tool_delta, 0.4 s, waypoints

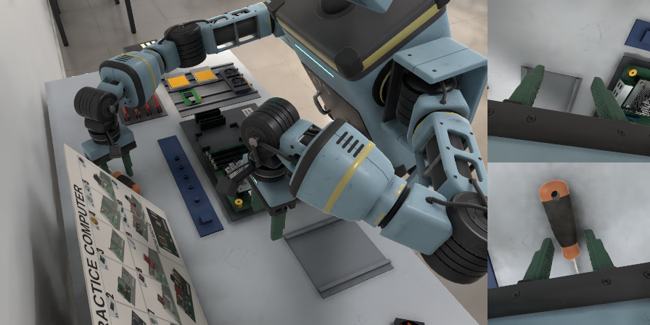R -325 704 748, 3 100 -4, -74 0 -67, 44. L 32 578 496, 0 100 0, -40 0 92, 67. Base. Camera 732, -1 66 75, 100 2 0

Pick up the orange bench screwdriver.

R500500510500500500500 L500500500 B500500500
